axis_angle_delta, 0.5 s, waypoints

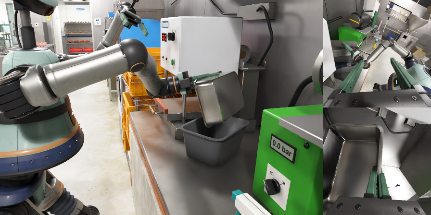R 657 -43 1130, 94 -26 21, -17 20 97, 3. L 400 163 1295, 7 -93 -35, -87 -23 43, 80. Camera 246 -894 1308, 22 92 -31, 97 -24 0

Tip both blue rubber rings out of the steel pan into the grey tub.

right position: -1.9 -1.1 1.3; rotation: 0.76 0.65 0.02 15.9; gripper: 0.0
left position: -0.1 0.0 0.0
